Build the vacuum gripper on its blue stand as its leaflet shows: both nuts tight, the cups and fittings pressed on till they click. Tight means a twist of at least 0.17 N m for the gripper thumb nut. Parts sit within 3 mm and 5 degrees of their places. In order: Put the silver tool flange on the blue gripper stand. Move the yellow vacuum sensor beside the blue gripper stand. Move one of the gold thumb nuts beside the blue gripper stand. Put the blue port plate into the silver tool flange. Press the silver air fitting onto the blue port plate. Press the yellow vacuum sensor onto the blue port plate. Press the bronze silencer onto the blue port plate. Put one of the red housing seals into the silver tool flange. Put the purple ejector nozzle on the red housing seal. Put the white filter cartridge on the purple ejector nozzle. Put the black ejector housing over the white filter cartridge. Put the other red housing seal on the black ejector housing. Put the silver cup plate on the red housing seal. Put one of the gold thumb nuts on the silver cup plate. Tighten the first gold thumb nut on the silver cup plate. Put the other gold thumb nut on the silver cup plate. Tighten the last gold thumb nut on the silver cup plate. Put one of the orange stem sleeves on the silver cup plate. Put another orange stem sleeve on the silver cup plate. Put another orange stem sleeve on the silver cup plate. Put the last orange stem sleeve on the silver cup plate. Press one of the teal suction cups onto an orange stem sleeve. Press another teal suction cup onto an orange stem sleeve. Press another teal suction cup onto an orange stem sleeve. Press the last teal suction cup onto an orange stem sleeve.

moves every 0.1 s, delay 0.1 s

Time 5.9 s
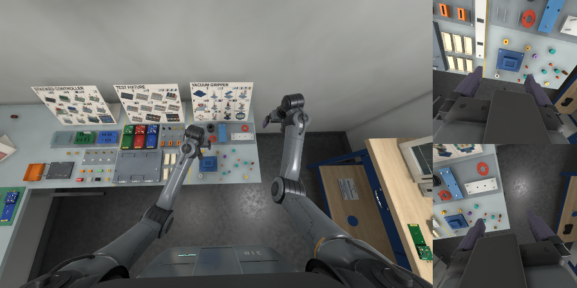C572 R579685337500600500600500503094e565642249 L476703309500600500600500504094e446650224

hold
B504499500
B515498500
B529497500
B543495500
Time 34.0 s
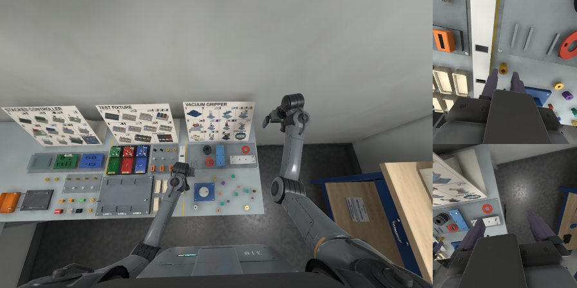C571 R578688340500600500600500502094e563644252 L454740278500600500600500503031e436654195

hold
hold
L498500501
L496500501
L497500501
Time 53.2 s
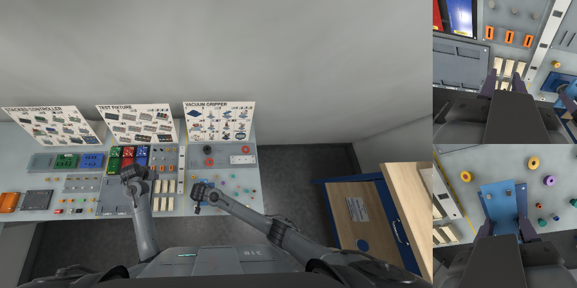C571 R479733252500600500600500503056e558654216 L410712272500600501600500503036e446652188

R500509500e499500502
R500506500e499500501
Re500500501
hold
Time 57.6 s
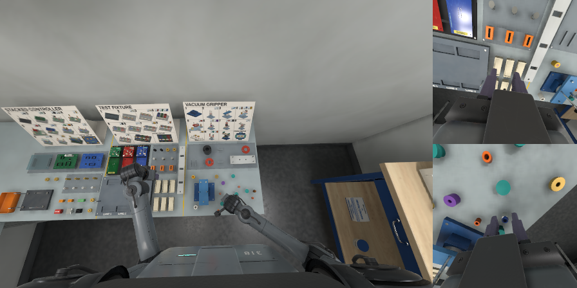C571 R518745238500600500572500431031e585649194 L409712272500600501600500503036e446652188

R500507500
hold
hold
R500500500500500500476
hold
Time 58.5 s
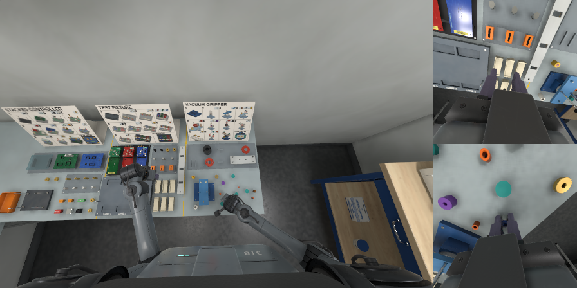C571 R518747238500600500572500431015e584650194 L410712272500600501600500503036e446652188

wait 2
R500493500
R499486500
R495480505500502500500
R487476512500504500500
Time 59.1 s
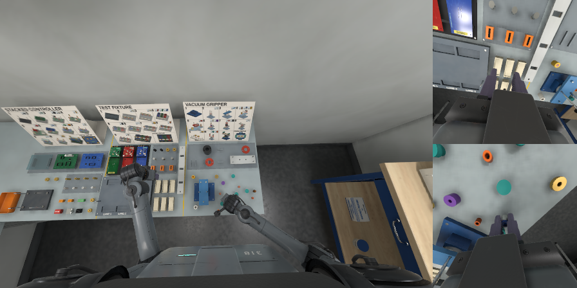C571 R517742239500600500572500430015e585649193 L410712272500600501600500503036e446652188

R477475520500505500500
R469476525500506500500
R465479528500506499500
R463482529500506499500
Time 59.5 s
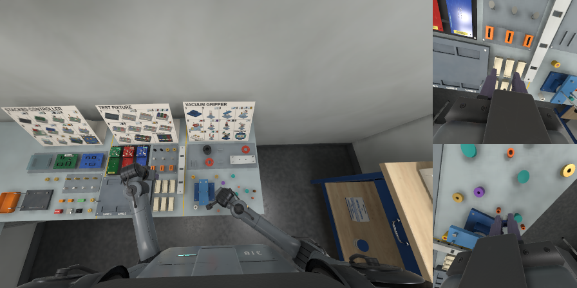C571 R504731249500600500565500424015e575652199 L410712272500600501600500503036e446652188

R462485530500506500500
R461486530500506500500
R461488528500506500500
R463491524500506500500
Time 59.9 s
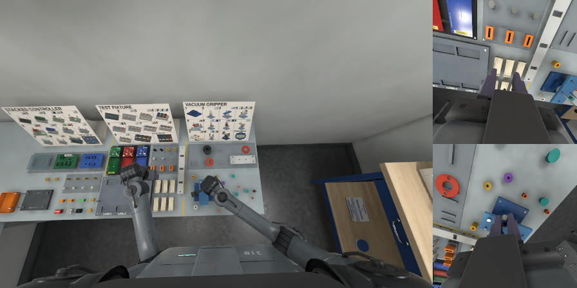C571 R487725262500600500558499418015e559655210 L409712272500600501600500503036e446652188

R467494517501505500500
R473498511501504501500
R484504502
R495510496500501500500
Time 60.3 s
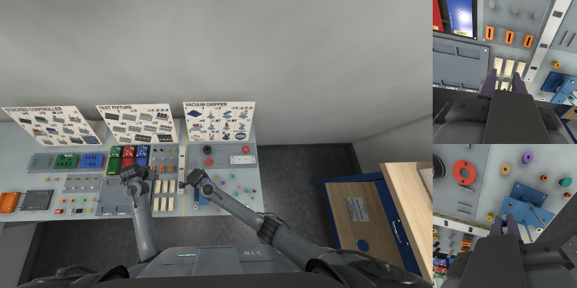C571 R476724267500600500553500415015e548654216 L409712272500600501600500503036e446652188

R500511496500501500500
R500509498
hold
hold
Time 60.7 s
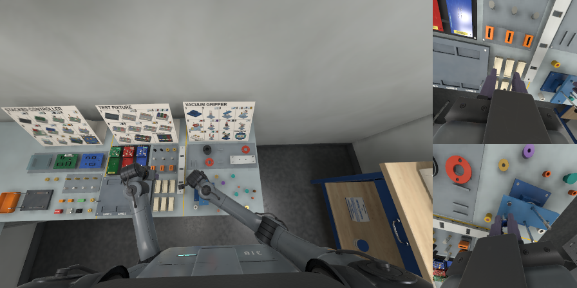C571 R476728266500600500552500415015e548653216 L409712272500600501600500503036e446652188

hold
hold
R500502500
R500504501
R500505501
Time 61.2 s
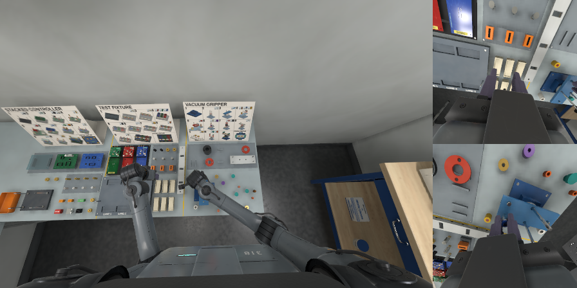C571 R476729266500600500552500415015e547653216 L410712272500600501600500503036e446652188

R499504501
R499504500
R500503500
R500502500
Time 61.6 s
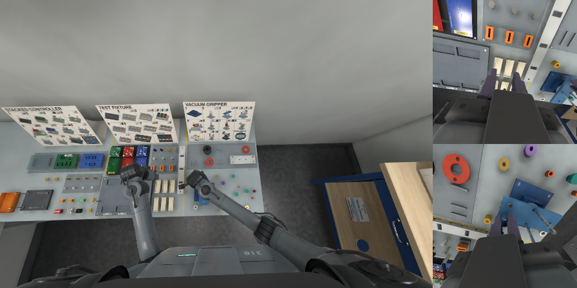C571 R475731266500600500552500415015e547653216 L410712272500600501600500503036e446652188

hold
hold
hold
R500502500
R500504500
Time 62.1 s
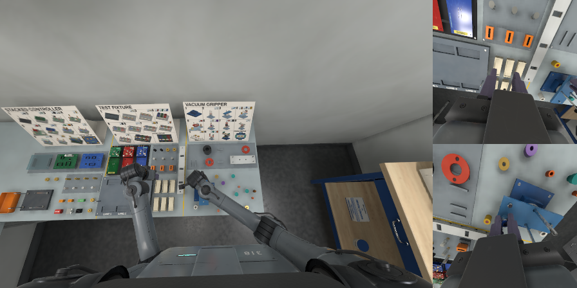C571 R475732266500600500552500415015e546653216 L410712272500600501600500503036e446652188

R500506500
R500506500
R500506499
R500507499
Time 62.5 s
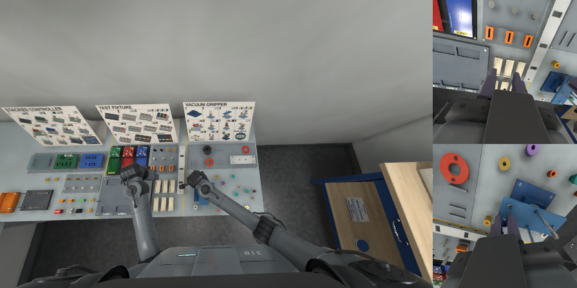C571 R475733266500600500552500415015e546653216 L410712272500600501600500503036e446652188

hold
hold
R501502499
R501499499501500500514
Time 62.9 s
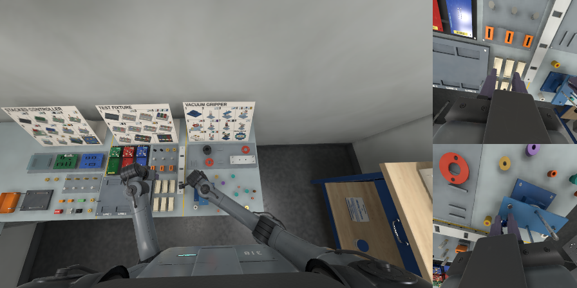C571 R475733266500600500552500415015e545653217 L409712272500600501600500503036e446652188

R501499499500500500513
hold
hold
hold
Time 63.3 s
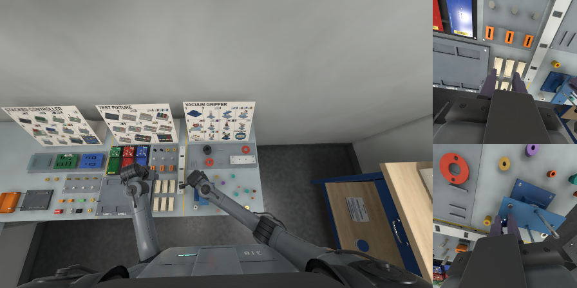C571 R476732266500600500552500415023e546653216 L410712272500600501600500503036e446652188

hold
R499498501
R500491501
R500482501 L501500500500500500504
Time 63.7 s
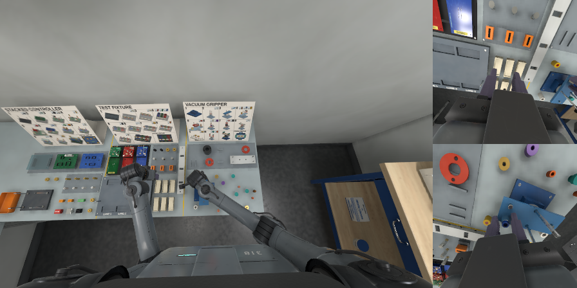C571 R475731266500600500552500415028e546653216 L409712272500600501600500503036e446652188

R504477501500497500500 L507498500
R510474501500493500500 L514497500
R523474502500488500500 L525502501
R535476503500484500500 L534507503
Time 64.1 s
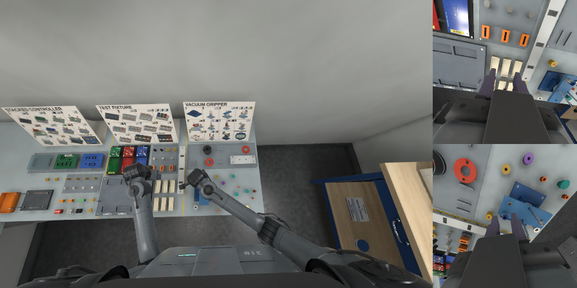C571 R480719267499600500561501421028e553654215 L416712272500600501600500504040e444651185

R543481504500483499500 L542512503
R546485505500482499500 L545515503
R547488505500482500500 L546518502
R548489505500482500500 L545519502500500499503
